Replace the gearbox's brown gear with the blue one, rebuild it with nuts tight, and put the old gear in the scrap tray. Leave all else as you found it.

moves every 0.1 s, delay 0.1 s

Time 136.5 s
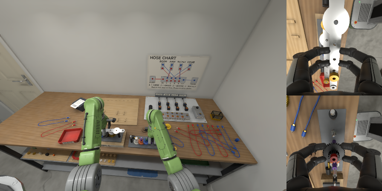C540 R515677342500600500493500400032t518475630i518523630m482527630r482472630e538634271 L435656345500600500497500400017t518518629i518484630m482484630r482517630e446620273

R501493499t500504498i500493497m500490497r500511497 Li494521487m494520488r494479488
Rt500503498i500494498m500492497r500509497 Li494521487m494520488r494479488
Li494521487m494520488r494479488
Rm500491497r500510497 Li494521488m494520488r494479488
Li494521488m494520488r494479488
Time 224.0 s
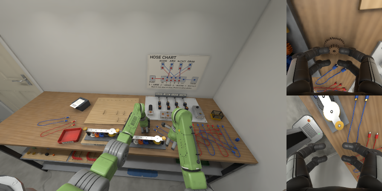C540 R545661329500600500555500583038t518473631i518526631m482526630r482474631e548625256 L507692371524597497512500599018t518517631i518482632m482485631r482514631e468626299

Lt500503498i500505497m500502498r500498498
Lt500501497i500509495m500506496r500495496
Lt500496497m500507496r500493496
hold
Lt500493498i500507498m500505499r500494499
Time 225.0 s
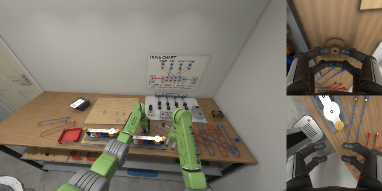C540 R545661329500600500555500583038t518473631i518526631m482526630r482474631e548625256 L507691371524597497512500599017t518518630i518485631m482493628r482506628e468626299

L498476499
L497463498
L487459497500496500500
L472461496500489500500
L460465495499485500500
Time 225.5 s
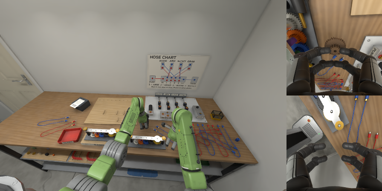C540 R545661329500600500555500583038t518473631i518526631m482526630r482474631e547625256 L503675370525597499507499600017t518518630i518485631m482493628r482506628e466624298

L455468495499484500500
L453470495499483500500
L454472495499483500500
L452476495499483501500
L449483494499483501500
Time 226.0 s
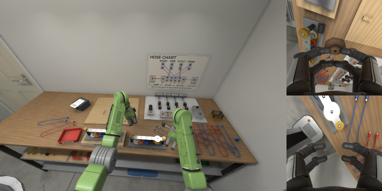C540 R545661329500600500555500583038t518473631i518526631m482526630r482474631e548625256 L479659368524597507476499597017t518518630i518485631m482493628r482506628e456624292

L447490494499483501500
L446496494499483500500
L445499494499483500500
L445500494499483501500
L446500494499483501500
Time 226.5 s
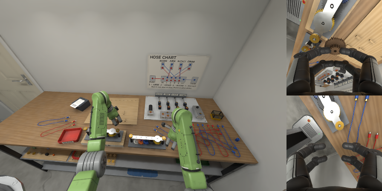C540 R545661329500600500555500583038t518473631i518526631m482526630r482474631e548625256 L450655366521597514446500584017t518518630i518485631m482493628r482506628e446625287

L447500494500484500500
L447500494500484501500
L447499494500483501500
L447499494500483501500
L447499494500483501500
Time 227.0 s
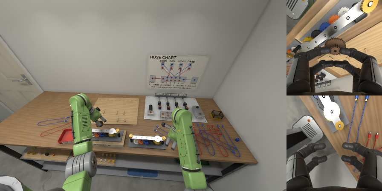C540 R546661329500600500555500583038t518473631i518526631m482526630r482474631e548625256 L420655364516597519423500563017t518518630i518485631m482493628r482506628e436625285

L448499494500483500500
L447499494500483500500
L448499494500484501500
L448499494500483501500
L448501494500483501500
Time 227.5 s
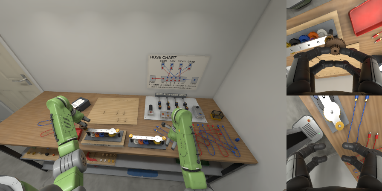C540 R546661329500600500555500583038t518473631i518526631m482526630r482474631e548625256 L391655361510597523407501536017t518518630i518485631m482493628r482506628e424624286

L448505494500483501500
L452514495500483501500
L457525496500483501500
L464533496501483501500
L470535496501484502500
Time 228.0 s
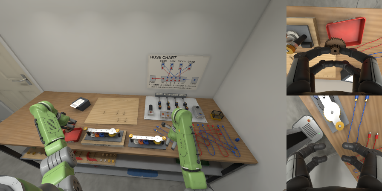C540 R546661329500600500555500583038t518473631i518526631m482526630r482474631e548625256 L364664359502597524400501504017t518518630i518485631m482493628r482506628e412622288

L479530497501487502500
L487521498501491501500
L495511499
L499503499500499501500
hold
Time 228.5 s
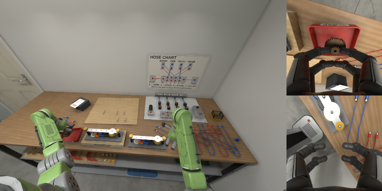C540 R546661329500600500555500583038t518473631i518526631m482526630r482474631e548625256 L354677358498597524401501487017t518518630i518485631m482493628r482506628e409625287

hold
hold
hold
L503498499
hold
hold
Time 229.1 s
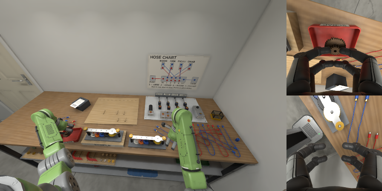C540 R546661329500600500555500583038t518473631i518526631m482526630r482474631e548625256 L355677358497597524401500487017t518518630i518485631m482493628r482506628e409625287

L501500499
L501507500
L501515500
R501500499 L501524500
L500530499
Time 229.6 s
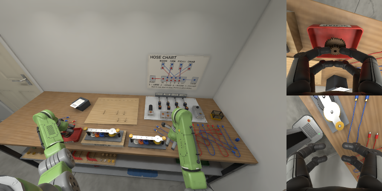C540 R546661329500600500555500583038t518473631i518526631m482526630r482474631e548625256 L355680359497597524401500487017t518518630i518485631m482493628r482506628e409625287

L500523499
L501513499
hold
hold
hold
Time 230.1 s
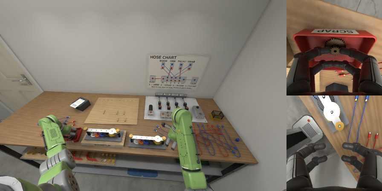C540 R546661329500600500555500583038t518473631i518526631m482526630r482474631e548625256 L355691359497597524401500487017t518518630i518485631m482493628r482506628e409627287

L501499499
Lt500496498i499508496m500502499r500498499
Lt500499500i500503499m500501500r500499500
Lt500501500i500499500m500499500r500501500
Lt500501500
Lt500502500i500498500m500498500r500502500
Lt500502500i500498500m500497500r500503500
Lt500505500i500494500m500492501r500508501
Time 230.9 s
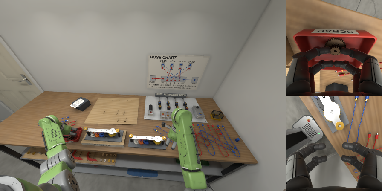C540 R546661329500600500555500583038t518473631i518526631m482526630r482474631e548625256 L355691359497597524401500487021t518521631i518483631m482492628r482508628e409627287

Lm500489501r500512501
Lt500501500m500490502r500511502
Lt500498499i500499499
Lt500497500m500496501
hold
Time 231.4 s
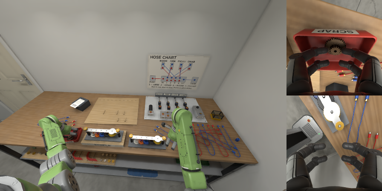C540 R546661329500600500555500583038t518473631i518526631m482526630r482474631e548625256 L355691359497597524401500487028t518523630i518478631m482480630r482520630e409627287

L501497499
L501491499
L501482499
L501469498
L503458496
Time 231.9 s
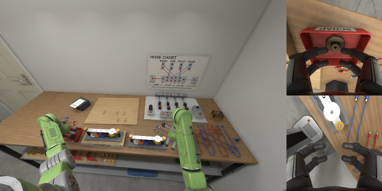C540 R546661329500600500555500583038t518473631i518526631m482526630r482474631e548625256 L355685359497597524401500487027t518522631i518479630m482478630r482521630e410627287

L511456487
L520460476
L527465467
L531469463
L532473462r500501500
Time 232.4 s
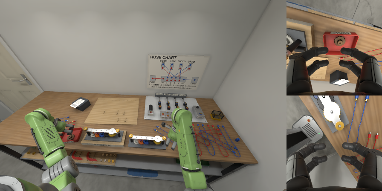C540 R546661329500600500555500583038t518473631i518526631m482526630r482474631e548625256 L364664347496597525401499487027t518522631i518479630m482478630r482521630e415629280

L529475465
L521482474
L514489484
L507495492e505495496
L502498497e502496499
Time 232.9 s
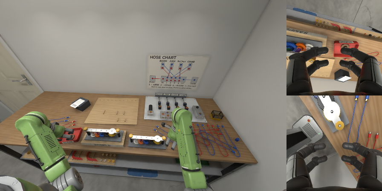C540 R546661329500600500555500583038t518473631i518526631m482526630r482474631e548625257 L375654334496597525401499487027t518522631i518479630m482478630r482522630e424631271

Le500498501
L500500499500500500500
hold
hold
hold
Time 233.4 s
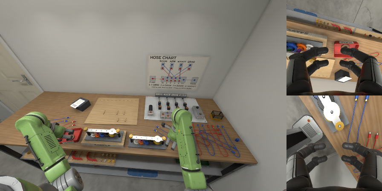C540 R546662329500600500555500583038t518473631i518526631m482526630r482474631e548626256 L375655334497597524401500487027t518522631i518479630m482478630r482522630e425631270

hold
hold
hold
hold
hold
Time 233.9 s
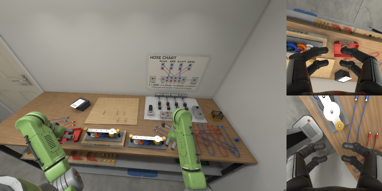C540 R546662329500600500555500583038t518473631i518526631m482526630r482474631e548626257 L375655334497597524401500487027t518522631i518479630m482478630r482522630e425631270

done
